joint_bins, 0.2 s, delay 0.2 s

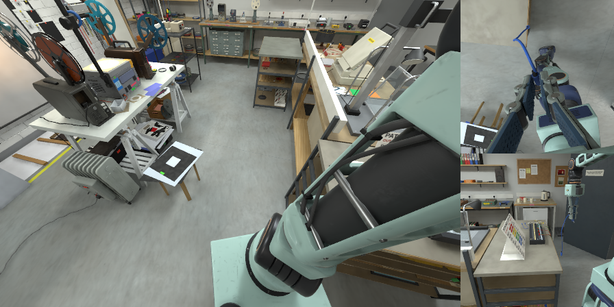R joints 41 3 -52 103 2 79 -3, 18 -373 1253, 0 7 -100, -100 3 0, 10. Torso joints 456. Base. Camera -5 123 1588, 64 -10 -76, -16 -99 0

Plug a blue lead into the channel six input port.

128 128 128 128 128 128 128 0 128 104 135 128
